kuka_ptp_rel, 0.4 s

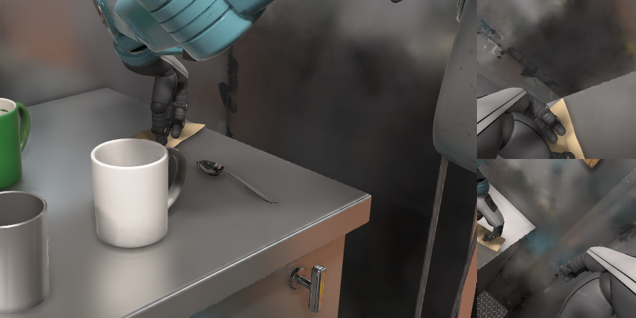R joints 20 -5 -27 130 -14 -115 18, 398 -97 216, 0 0 -100, 100 0 0, 96, tips 15 -12 123, 21 106 124, 4 106 125. L joints 50 19 -55 55 70 -54 -42, 543 126 16, -3 6 -100, -50 86 7, 24, tips 15 -27 124, 21 -66 125, 4 -66 125. Torso joints 465. Camera -209 740 400, 65 -65 -40, -70 -71 2

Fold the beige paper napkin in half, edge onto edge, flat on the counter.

L: PTP_REL {A1 -0.76, A2 -0.14, A3 -0.54, A4 2.30, A5 3.47, A6 -3.40, A7 -9.10}
L: GRIP(23.7)
L: SET_index({index_x 1.0, index_y -0.9, index_z 0.6})
